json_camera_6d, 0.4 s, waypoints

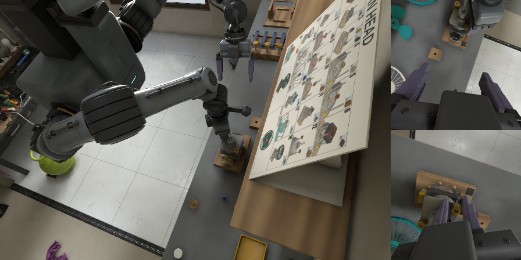R 100 8 914, 20 48 85, -10 -85 51, 25. L 139 -185 881, 8 86 51, -96 -7 27, 94. Base. Camera 907, -20 -48 -85
{"right": {"position": [0.100, 0.008, 0.914], "rotation": [-0.974, 0.191, 0.122, -0.105, -0.855, 0.508], "gripper": 0.025}, "left": {"position": [0.139, -0.185, 0.881], "rotation": [-0.269, 0.510, -0.817, -0.960, -0.072, 0.271], "gripper": 0.094}, "base": [0.000, 0.000, 0.000]}

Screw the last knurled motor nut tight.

{"right": {"position": [0.100, 0.008, 0.914], "rotation": [-0.974, 0.187, 0.126, -0.099, -0.856, 0.507], "gripper": 0.010}, "left": {"position": [0.139, -0.185, 0.881], "rotation": [-0.269, 0.510, -0.817, -0.960, -0.072, 0.271], "gripper": 0.094}, "base": [0.000, 0.000, 0.000]}
